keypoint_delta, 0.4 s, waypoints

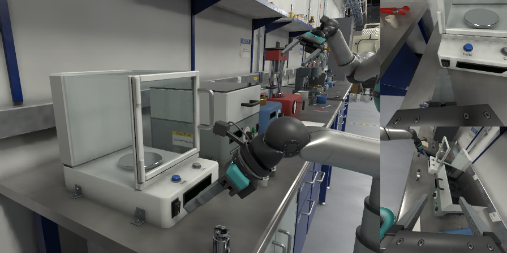R 391 -5 1044, -74 51 -44, -66 -41 63, 80. L 0 282 480, -69 68 23, 31 0 95, 0. Camera 1238, 0 24 97, 100 1 0

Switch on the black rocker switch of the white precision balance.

R500500500 L481504512501499501501500501
